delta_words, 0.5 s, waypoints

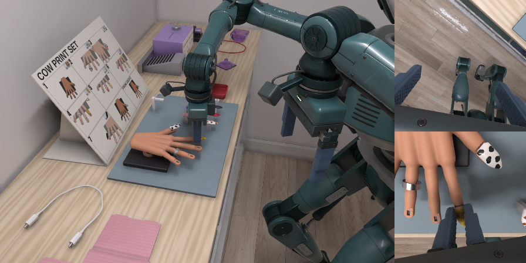R 7 597 780, 0 100 0, 0 0 100, 13. L 182 389 469, 0 100 0, -19 0 98, 110. Base. Camera 666, 1 60 80, 100 -1 0

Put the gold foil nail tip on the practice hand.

R up 1 open 13 L right 0 B500500500
